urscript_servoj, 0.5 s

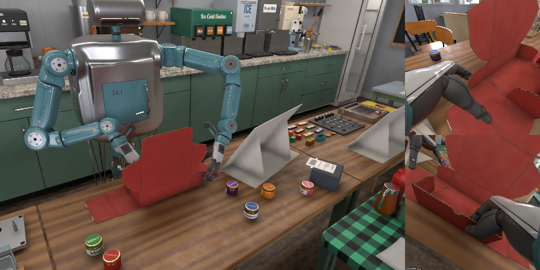R joints 10 26 -56 127 -8 -75 66, 332 -42 48, 1 26 -97, 100 4 2, 0, tips 14 39 124, 20 51 125, 4 52 125. L joints 91 49 -139 91 34 13 97, 451 196 47, -26 -57 -78, -95 31 9, 96, tips 15 12 123, 22 -106 124, 4 -106 125. Torso joints 339. Base. Camera 1282 -382 706, -74 51 -44, 55 83 4
servoj([0.1821, 0.4614, -0.9753, 2.2100, -0.1404, -1.3124, 1.1456]) # right
rq_move(255) # right
set_thumb([0.014, 0.039, 0.124]) # right
set_index([0.020, 0.051, 0.125]) # right
set_middle([0.004, 0.052, 0.125]) # right
servoj([1.5952, 0.8476, -2.4205, 1.5887, 0.5923, 0.2230, 1.6936]) # left
rq_move(0) # left
set_thumb([0.015, 0.012, 0.123]) # left
set_index([0.022, -0.106, 0.124]) # left
set_middle([0.004, -0.106, 0.125]) # left
set_torso([0.339])
set_base([0.000, 0.000, 0.0000])

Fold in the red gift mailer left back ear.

servoj([0.1803, 0.4604, -0.9782, 2.1978, -0.1411, -1.3065, 1.1462]) # right
set_thumb([0.016, 0.066, 0.111]) # right
set_index([0.019, 0.032, 0.116]) # right
set_middle([0.004, 0.044, 0.121]) # right
servoj([1.5800, 0.8855, -2.4064, 1.6198, 0.5706, 0.2279, 1.6495]) # left
set_thumb([0.016, 0.012, 0.123]) # left
set_index([0.021, -0.106, 0.125]) # left
